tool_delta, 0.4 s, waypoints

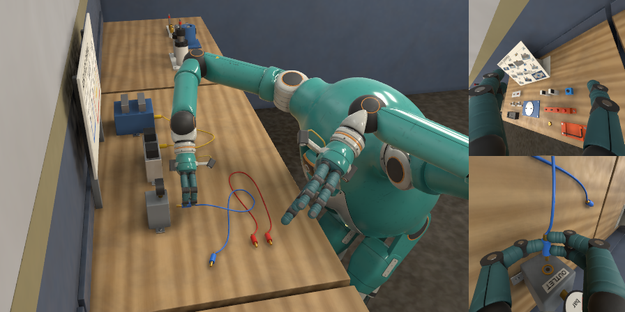R -127 820 1098, 8 78 -62, 18 -62 -76, 5, tips 0 -13 129, 12 8 130, -12 11 131. L 109 527 689, -60 50 -62, -13 71 70, 126, tips 0 75 145, 12 -74 147, -12 -74 147. Base. Camera 859, 0 51 86, 100 0 0

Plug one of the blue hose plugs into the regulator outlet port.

R493501499500501501495t500515491i500488493m500487493 L500500500i500500500m500500500 B500500500
